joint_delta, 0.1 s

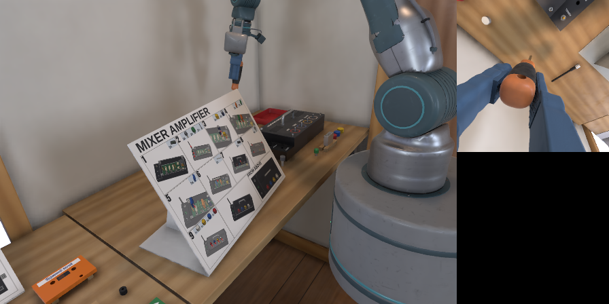R joints 18 25 91 11 57 -53, 608 -147 1065, 17 11 -98, -50 87 1, 31. Torso joints 160. Base. Camera -46 691 1282, 58 -69 -43, -78 -62 -7

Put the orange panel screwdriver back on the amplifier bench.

R444513510487420697492 B500500500
